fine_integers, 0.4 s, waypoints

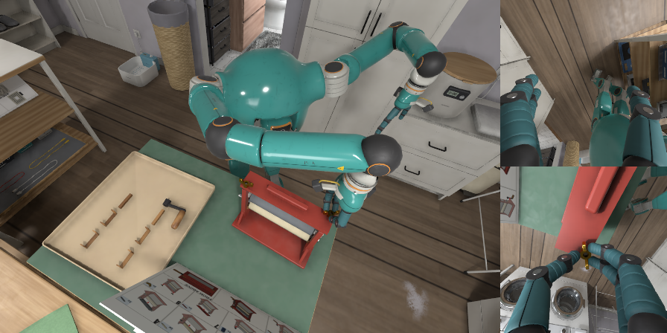R 543 7 239, 0 0 -100, -95 32 0, 11, tips 0 -14 145, 12 14 147, -12 14 147. L 240 420 182, 0 0 -100, 42 -91 0, 126, tips 0 75 145, 12 -74 147, -12 -74 147. Base. Camera 727 -286 782, -55 19 -81, 26 96 5
54306,700,23908,18243,-25545,68,1062,0,-1369,14545,1152,1428,14687,-1151,1378,14706,23973,42016,18206,30643,6817,2,12610,0,7514,14544,1151,-7406,14654,-1152,-7406,14654,0,0,0

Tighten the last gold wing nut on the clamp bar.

54361,679,23888,18237,-25553,75,0,0,1587,12804,1152,-1101,13436,-1152,-1162,13442,23997,42010,18203,30645,6816,-2,12610,0,7515,14544,1151,-7406,14654,-1152,-7406,14654,3,0,-2
